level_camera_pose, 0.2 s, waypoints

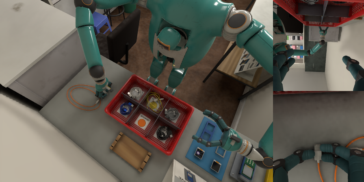R -207 801 387, -2 100 -3, -56 -4 -83, 10, tips 0 -16 128, 12 11 130, -12 13 130. L 274 603 138, -83 8 55, -55 0 -83, 110, tips 0 64 145, 12 -63 146, -12 -63 147. Base. Camera 1620, -1 89 45, 100 1 0
R448700347498600497444496417010t500500500i500500500m500500500 L568651285417508555445500417110t500500500i500500500m500500500 B500500500

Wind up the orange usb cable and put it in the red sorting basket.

R448700347498600497444496417000t500504499i500498499m500496498
